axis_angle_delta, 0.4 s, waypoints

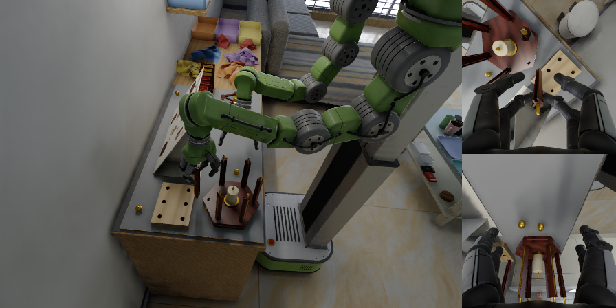R 406 13 926, 2 43 -90, -100 4 0, 126, tips 19 -74 147, 18 74 147, -18 74 147, -18 -74 147. L 537 259 1022, 1 0 -100, 80 60 1, 47, tips 18 31 147, 18 -31 146, -18 -13 143, -18 13 142. Base. Camera 475 736 1645, -4 -68 -74, -100 -3 8

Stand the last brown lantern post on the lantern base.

right position: 0.0 0.0 0.0; index: 0.0 0.0 0.0; middle: 0.0 0.0 0.0; ring: 0.0 -0.1 0.0
left position: -1.4 -0.3 -0.3; rotation: 0.01 0.02 -1.00 17.2; gripper: 4.7; thumb: 0.0 0.0 0.0; index: 0.0 0.0 0.0; middle: 0.0 1.6 -0.7; ring: 0.0 -1.6 -0.7
base: 0.0 0.0 0.0
